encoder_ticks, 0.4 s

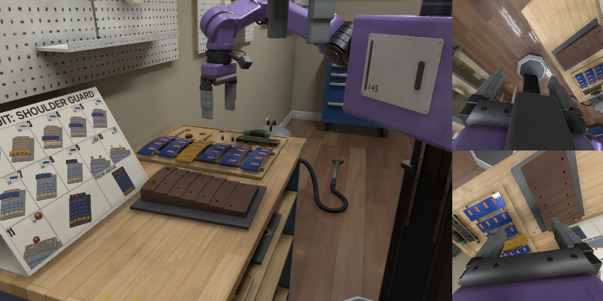R joints 137 62 46 118 79 95 -107, 440 -269 215, 0 0 -100, 82 58 0, 94. L joints 165 7 22 85 19 -102 53, 485 157 435, 0 0 -100, 0 -100 0, 94. Torso joints 738. Base. Camera 762 610 462, -34 -87 -36, -93 36 1
3605,2748,2571,3392,2945,3134,826,94,3930,2133,2300,3011,2269,888,2649,94,738,0,0,2048

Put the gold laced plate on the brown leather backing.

3611,2820,2524,3378,2892,3140,948,94,3930,2133,2300,3010,2269,888,2649,94,738,0,0,2048
